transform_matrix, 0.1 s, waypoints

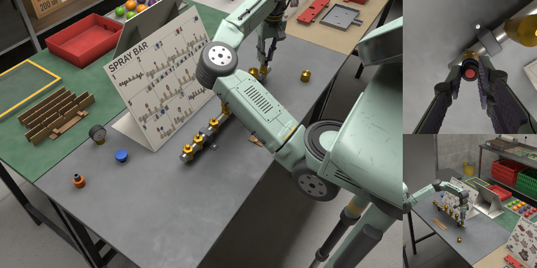R 580 -404 118, 0 0 -100, 61 79 0, 22. Base. Camera 191 548 830, 38 -55 -75, -82 -58 0
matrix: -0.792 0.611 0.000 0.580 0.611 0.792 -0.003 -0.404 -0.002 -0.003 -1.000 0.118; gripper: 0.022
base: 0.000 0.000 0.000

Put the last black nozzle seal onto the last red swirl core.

matrix: -0.792 0.610 -0.001 0.581 0.610 0.792 -0.004 -0.404 -0.002 -0.004 -1.000 0.113; gripper: 0.018
base: 0.000 -0.001 0.000
